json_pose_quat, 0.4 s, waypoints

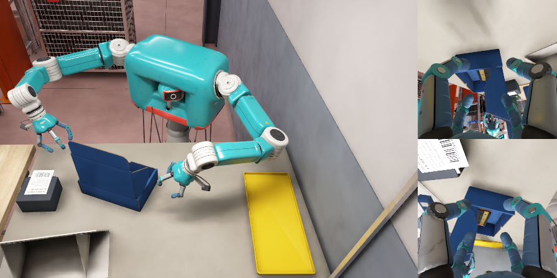R 531 -213 177, -2 46 -89, -91 36 21, 65, tips 0 -39 123, 39 0 123, 0 39 123, -39 0 123. L 497 252 181, 8 -51 -86, 72 62 -30, 72, tips 0 44 123, 41 0 123, 0 -41 123, -41 0 123. Base. Camera 1076 605 1061, -67 -26 -70, -43 90 7
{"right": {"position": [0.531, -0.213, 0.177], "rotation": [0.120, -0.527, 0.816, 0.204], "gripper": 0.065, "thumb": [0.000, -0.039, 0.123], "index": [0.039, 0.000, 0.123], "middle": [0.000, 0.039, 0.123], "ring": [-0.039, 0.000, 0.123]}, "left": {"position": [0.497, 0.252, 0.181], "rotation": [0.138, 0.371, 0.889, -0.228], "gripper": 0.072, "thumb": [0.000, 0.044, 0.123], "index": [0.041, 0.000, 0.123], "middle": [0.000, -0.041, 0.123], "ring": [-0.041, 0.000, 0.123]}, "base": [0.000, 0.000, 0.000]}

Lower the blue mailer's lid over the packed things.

{"right": {"position": [0.584, -0.191, 0.188], "rotation": [0.134, -0.564, 0.761, 0.292], "gripper": 0.066, "index": [0.040, 0.000, 0.123]}, "left": {"position": [0.501, 0.249, 0.183], "rotation": [0.159, 0.423, 0.852, -0.263], "gripper": 0.065, "thumb": [0.000, 0.039, 0.123], "index": [0.037, 0.000, 0.123], "middle": [0.000, -0.036, 0.123], "ring": [-0.036, 0.000, 0.123]}, "base": [0.000, 0.000, -0.001]}
